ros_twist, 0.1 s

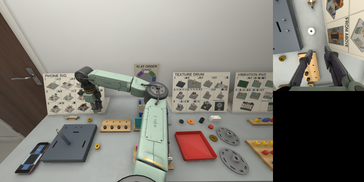R 676 258 99, 0 -1 -100, 99 -14 0, 37. Base. Head 0 36. Camera 244 0 558, 81 0 -59, 0 -100 0

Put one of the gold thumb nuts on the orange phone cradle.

twist: {linear: {x: -0.057, y: 0.159, z: -0.042}, angular: {x: 0.01, y: 0.01, z: 0.60}}
gripper: {position: 0.037}
cmd_vel: {linear: {x: 0.000, y: 0.000}, angular: {z: 0.00}}
head: {pan: 0.00, tilt: 0.00}
